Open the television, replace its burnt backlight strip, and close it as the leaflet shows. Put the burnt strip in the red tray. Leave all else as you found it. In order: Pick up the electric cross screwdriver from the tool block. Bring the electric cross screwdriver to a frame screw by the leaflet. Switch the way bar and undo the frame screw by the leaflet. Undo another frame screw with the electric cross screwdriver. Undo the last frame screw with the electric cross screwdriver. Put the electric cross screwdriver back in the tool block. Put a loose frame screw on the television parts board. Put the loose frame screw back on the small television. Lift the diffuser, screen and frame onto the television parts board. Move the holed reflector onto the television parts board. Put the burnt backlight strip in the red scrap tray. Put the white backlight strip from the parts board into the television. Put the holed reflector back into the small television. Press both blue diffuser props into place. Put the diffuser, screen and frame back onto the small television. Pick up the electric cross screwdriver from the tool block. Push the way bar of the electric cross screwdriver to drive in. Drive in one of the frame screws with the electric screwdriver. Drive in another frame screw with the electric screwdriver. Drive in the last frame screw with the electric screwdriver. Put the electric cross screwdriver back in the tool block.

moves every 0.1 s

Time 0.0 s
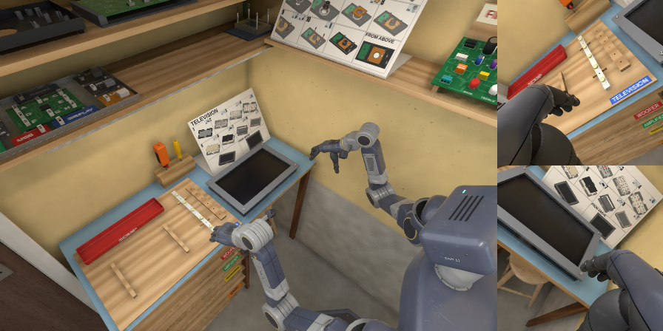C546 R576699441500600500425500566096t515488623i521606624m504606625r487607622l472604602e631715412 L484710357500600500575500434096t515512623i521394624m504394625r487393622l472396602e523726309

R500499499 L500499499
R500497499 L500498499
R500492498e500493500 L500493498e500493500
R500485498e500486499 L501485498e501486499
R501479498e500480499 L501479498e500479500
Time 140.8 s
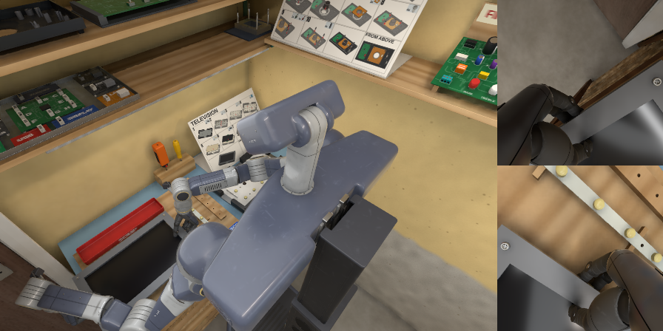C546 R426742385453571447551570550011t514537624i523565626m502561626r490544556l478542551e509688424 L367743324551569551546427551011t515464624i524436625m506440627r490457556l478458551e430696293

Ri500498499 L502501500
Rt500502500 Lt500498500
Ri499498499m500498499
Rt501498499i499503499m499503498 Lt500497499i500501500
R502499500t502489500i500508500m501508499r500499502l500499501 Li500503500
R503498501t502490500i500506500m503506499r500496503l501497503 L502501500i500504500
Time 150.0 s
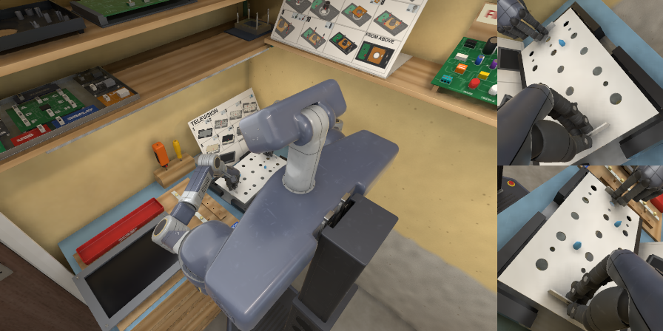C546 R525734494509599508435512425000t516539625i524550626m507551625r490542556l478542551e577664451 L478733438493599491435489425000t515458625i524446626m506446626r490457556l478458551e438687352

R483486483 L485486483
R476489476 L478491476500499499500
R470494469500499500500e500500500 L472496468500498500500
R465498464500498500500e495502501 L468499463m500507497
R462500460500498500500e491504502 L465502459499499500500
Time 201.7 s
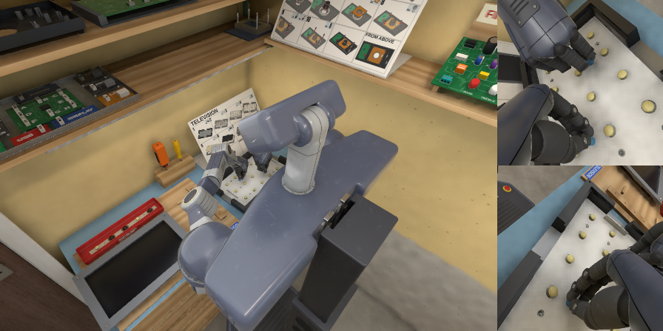C546 R518741474507599509435512425000t516545623i524552625m506550625r490541560l479540554e584676442 L488741461492599491436488424000t516455624i524448626m506450624r490459559l479459553e459675372

Rt500504499l500501498 Lr500499499
R500496498r500501498 L500498498
R499485498 L500487498
R495473498500503500500t499503498i499499499m500500499e504489504 L497474495500498500500t500496499i499503499
R489463494500511501500t499494500i500505500m500507500r500499502l500500502e507488502 L488465487501494500500t500505500i500495500m500493501r500501502l500500502e469498488
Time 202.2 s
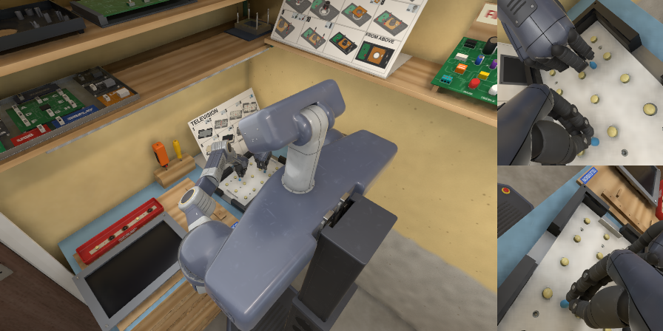C546 R517735474508599509434512426000t516545624i524552626m506551625r490542558l478541552e586674442 L487736460492599491437488424000t516455624i524448626m506450624r490458558l479459553e456675371

R480462489500521502500t499483501i501517502m500514501r500497504l501498506e509493498 L477466476501489500500t499517501i501487501m501486501r500501504l501503503
R471471484500531502500t499478501i501516500m501518501r500498507l500499504e509502493 L467477465501483500500t499522501i501482501m501480501r500503505l500501504
R465480482500538503500i499514500m500515501r500500504e508507491 L461486458502478500500i500485500m500484501r500501506
R462484480500541504500r500501503l500500502e506507492 L458489455502476500500i499492499l500500502
R462484479500542504500r500500502e499511494 L457489455502476500500m499497500r500500502l500500502
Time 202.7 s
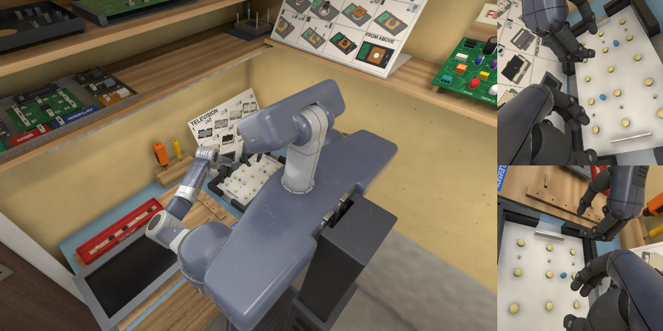C546 R501721466507600504404508475032t515523624i524570626m507570626r490540564l478540557e591674439 L469724442495600493465491407032t515477625i524430626m507429625r490460565l478460557e433683351

R464484479499541503500e492513498 L458489457501476500500r500500501
R465485478498539502500l500500501 L461490459501477500500l500500502
R465486476497538502500 L461490460501478500500
R466488474495538501500 L460489461501478500500
R465490471494538501500 L458489460501478500500
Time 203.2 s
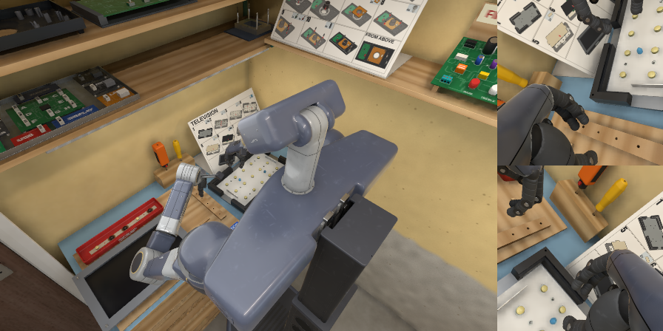C546 R482713454504600495411506546034t515522624i523571626m506571626r490540565l478539559e579680442 L448718421498600495508496400034t515478625i523429626m506429625r490460566l478460559e427692327

R463492464492541500500 L456489456501476500500e500511462
R461494458489543499500e425507510 L454489453501474500500e503509462
R460498455487543498500e420505501 L453489453500473499500e506509466
R461502453485542498500e423507490 L453489453500472497500e507508471
R462505450482541499500e430509480 L453491453500470495500e507506475
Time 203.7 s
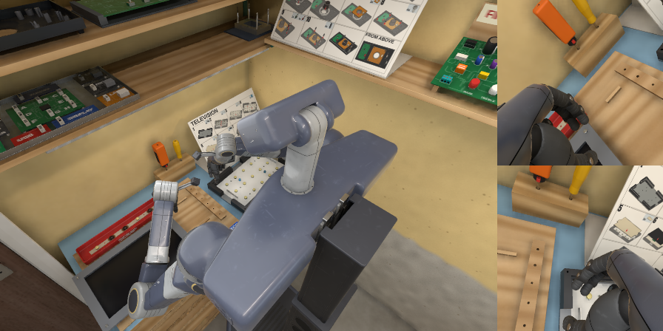C546 R460711431494596474469523592034t515522624i523571626m506571626r490540566l478539559e541684444 L423712397503600498554497416034t515478625i523429626m506429625r490460566l478460559e429698307

R463507447481539500500e439509473 L453494451499469493500e507505477
R463510447481538500500e447509468 L454499449499468490500e508504480
R464511448480537500500e455509465 L455503447499468488500e508504482
R466511449481535500500e464508465 L455504447499467487500e505501485
R469511453482533500500e472506468 L456505446499466485500e500498488
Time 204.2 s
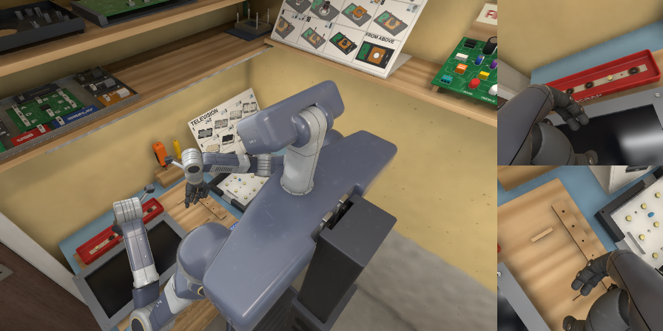C546 R439716402468583454533555577034t515522624i523571626m506571626r490540566l478539559e514689427 L398711369522597505591482462034t515478625i523429626m506429625r490460566l478460559e434701296

R475511463486527500500 L457507444499465483500e497495490
R483512475490519500500 L458508443499464482500e493492491
R492514488494510501500 L460509444499464481500e490489492
R499513497 L462509445500464481500e487487493
R502507501 L464509447500465482500e484484493
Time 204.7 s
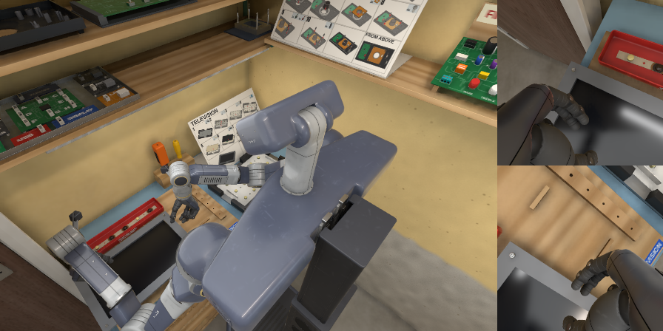C546 R430723390454575453553566553034t515522624i523571626m506571626r490540566l478539559e509692418 L376716339544585528583449524034t515478625i523429626m506429625r490460566l478460559e431696290

L467508451499468484500
L473509460499474487500
L481511471500482491500
L491514485500491496500
L498513495499497499500
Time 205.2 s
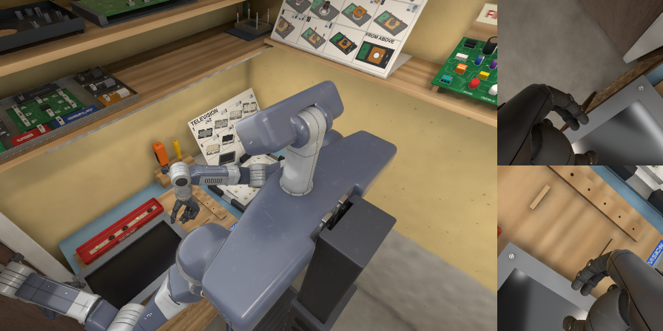C546 R430724390454575453553566553034t515522624i523571626m506571626r490540566l478539559e509692418 L362722321546575548553433553034t515478625i523429626m506429625r490460566l478460559e425690289

L502508500
hold
hold
hold
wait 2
R502499501 L502499501
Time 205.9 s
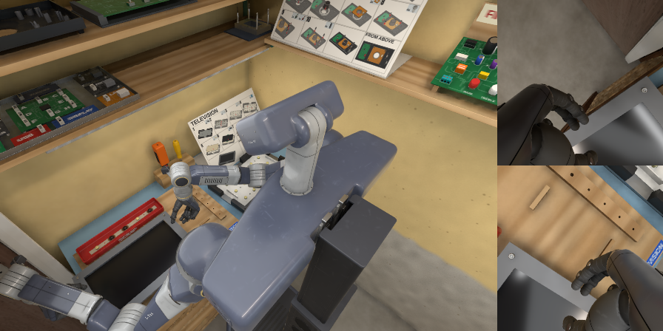C546 R430724390454575453553566553034t515522624i523571626m506571626r490540566l478539559e509692418 L362724321546575547553434554034t515478625i523429626m506429625r490460566l478460559e425690289

R502500502 L503499502
R502500501
hold
hold
L501507498502500499500t500504500i500496500m500496500
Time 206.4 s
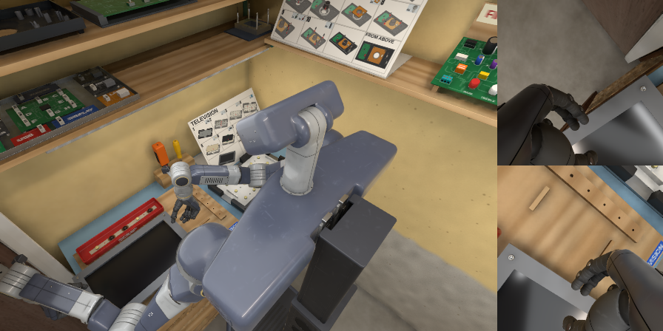C546 R430724391454575453553566553034t515522624i523571626m506571626r490540566l478539559e510692418 L363724322546575547553434554034t515478625i523429626m506429625r490460566l478460559e425691289

L502517496503500497500
L503525494503499497500
L502527495503499497500
L502527497502500498500
L503524501t500494500i500505500m500504500
